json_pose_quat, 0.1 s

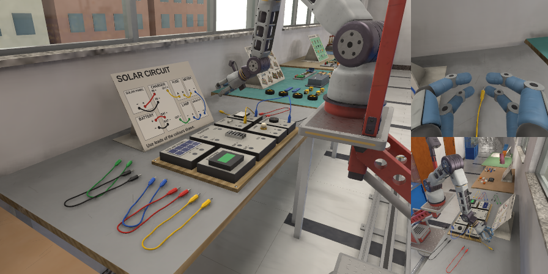R 840 -249 122, 80 -18 -57, -19 -98 4, 22, tips 18 -20 130, 18 18 128, -18 18 147, -18 -18 147. Base. Camera 128 991 451, 51 -78 -37, -84 -54 -1
{"arm": {"position": [0.840, -0.249, 0.122], "rotation": [0.063, 0.883, -0.076, 0.459], "gripper": 0.022, "thumb": [0.018, -0.020, 0.130], "index": [0.018, 0.018, 0.128], "middle": [-0.018, 0.018, 0.147], "ring": [-0.018, -0.018, 0.147]}, "base": [0.000, 0.000, 0.000]}

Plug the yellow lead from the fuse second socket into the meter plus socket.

{"arm": {"position": [0.847, -0.261, 0.092], "rotation": [0.070, 0.860, -0.113, 0.493], "index": [0.018, 0.017, 0.128]}}
